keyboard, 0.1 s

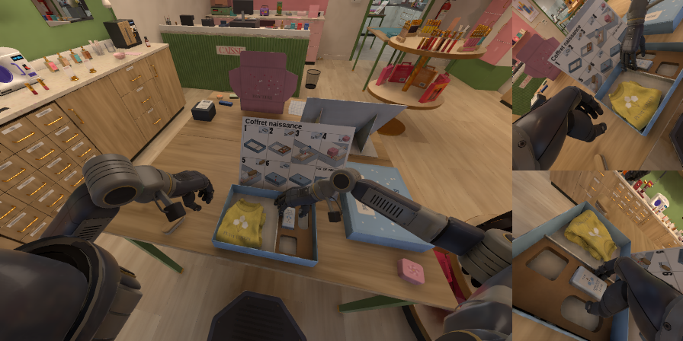R 136 578 308, 0 100 0, -98 0 20, 57, tips 16 16 125, 23 89 128, 1 88 129, -13 114 120, -25 82 104. L -154 424 258, 0 100 0, -58 0 -81, 15, tips 15 -32 125, 21 -62 125, 4 -62 126, -13 -62 122, -28 -64 109. Base. Head 10 48. Camera 617, 0 74 67, 100 0 0

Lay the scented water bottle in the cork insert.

R> index 0 -2 0 L> x1 H -8.0 0.3
